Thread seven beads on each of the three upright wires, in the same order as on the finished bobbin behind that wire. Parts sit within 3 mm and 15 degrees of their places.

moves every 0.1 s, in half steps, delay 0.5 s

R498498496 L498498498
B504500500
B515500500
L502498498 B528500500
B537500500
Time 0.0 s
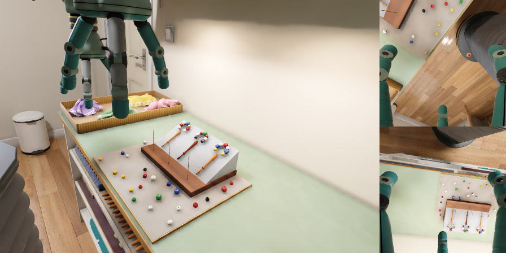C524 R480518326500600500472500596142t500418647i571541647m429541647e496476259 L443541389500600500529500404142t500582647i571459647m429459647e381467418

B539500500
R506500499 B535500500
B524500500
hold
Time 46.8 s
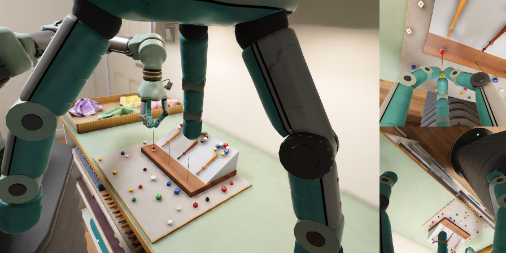C524 R503519276500600500422500562142t500418647i571541647m429541647e512480209 L478574422500600499600500496007t500511646i510495646m490494646e410510439

L498498496
hold
L498500496
L498500496
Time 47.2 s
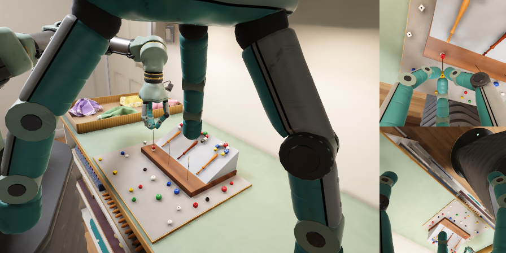C524 R503519276500600500422500562142t500418647i571541647m429541647e512480209 L478576423500600500600500496007t500511646i510495646m490494646e410511439

L498502498t500497498i497501498m501502499
L498504498
L500506498
L500508498
L500510498
L498514498
L498520496t500498499i498502499m503501499
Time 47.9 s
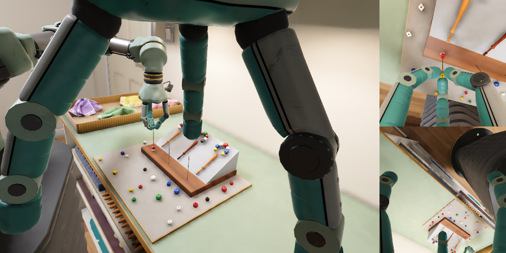C524 R503519276500600500422500562142t500418647i571541647m429541647e512480209 L478576422500600500600500496007t500511646i510495646m490494646e410511439

L498528496
L498534496
L498538496
L498538498
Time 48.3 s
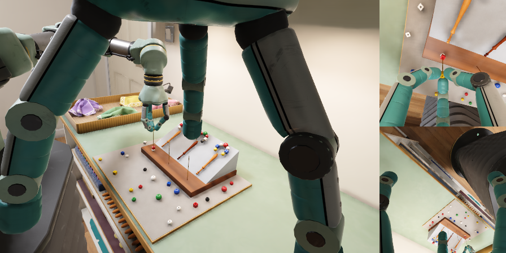C524 R503519276500600500422500562142t500418647i571541647m429541647e512480209 L478578423500600500600500496007t500510645i510494646m489494646e410511439

L498538498
L498534496
L498530496
L498524496
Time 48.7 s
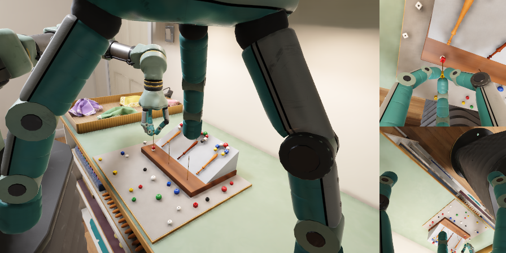C524 R503519276500600500422500562142t500418647i571541647m429541647e512480209 L478582422500600500600500496007t500511646i510494646m490494646e410513439

L498518496
hold
hold
hold
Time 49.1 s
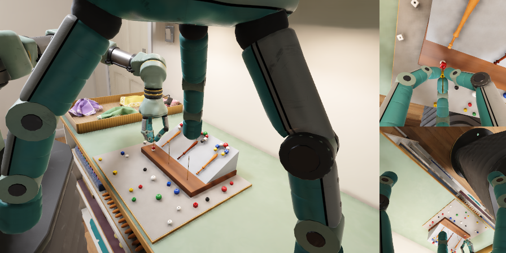C524 R503519276500600500422500562142t500418647i571541647m429541647e512480209 L478589422500600500600500496007t500511646i510494646m490494646e411515439

hold
Lt500498499i498500499m501500499
L498498498t500499500i499500500m501500500
Lt500501500i501500500m499500500
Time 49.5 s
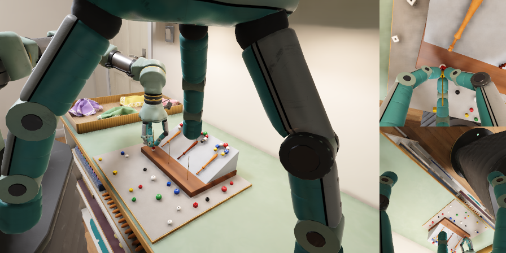C524 R503519276500600500422500562142t500418647i571541647m429541647e512480209 L478593422500600500600500496007t500511646i510495646m491495646e412516439

Lt500502500i502499500m498499500
Lt500503500i503498500m497498500
Lt500504500i504497500m495497500
Lt500506500i504497500m494497500
Li504497501m495497501
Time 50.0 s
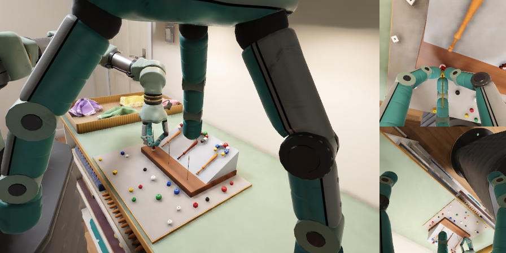C524 R503519276500600500422500562142t500418647i571541647m429541647e512480209 L478593422500600500600500496007t500511646i511494646m491494646e412516439

hold
Lt500502501
hold
hold
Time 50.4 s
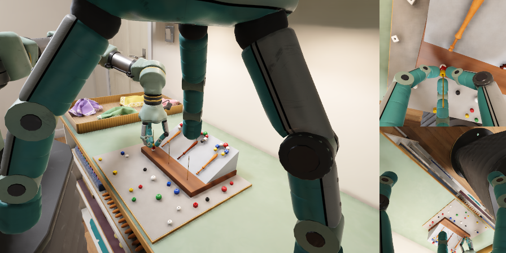C524 R503519276500600500422500562142t500418647i571541647m429541647e512480209 L478593422500600500600500496013t500514646i513493646m488493646e412516439

L500496498
L500494498
L500490498
L500486500
L500482500
L498480500
L498476500e502486500
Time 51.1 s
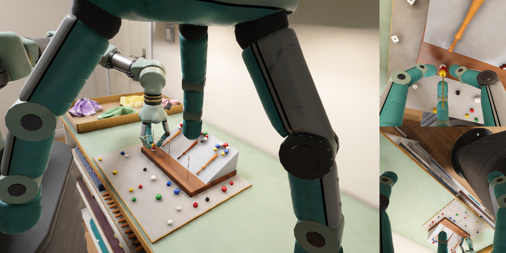C524 R503519276500600500422500562142t500418647i571541647m429541647e512480209 L478593422500600500600500496024t500520647i517490647m483490647e412516439

L498472498
L499466496
L498464496
L499460496
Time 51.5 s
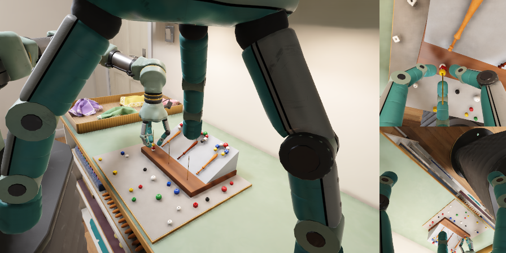C524 R503519276500600500422500562142t500418647i571541647m429541647e512480209 L478591423500600500600500496024t500520647i517490647m483490647e411516439

L499456496
L499452496
L501448496
L501444494500496500500
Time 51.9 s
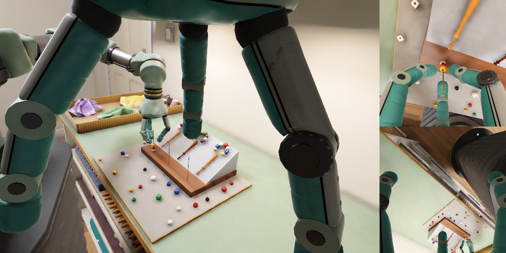C524 R503519276500600500422500562142t500418647i571541647m429541647e512479209 L478588423500600500600500496024t500520647i517490647m483490647e411514439

L503444490500490500500
L507454475500482498500
L513470458500476498500
L515484444499468496500
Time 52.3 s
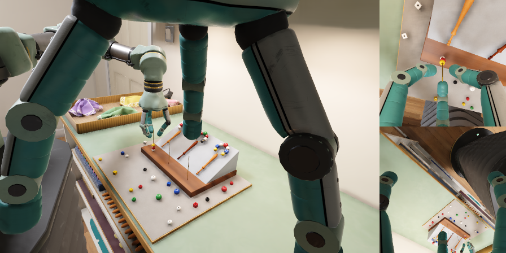C524 R503519276500600500422500562142t500418647i571541647m429541647e512479209 L478581422500600500600500496024t500520647i517490647m483490647e410512439

L516492437499462496500
L516498437499456494500
L518500439499454494500
L519500441499452494500
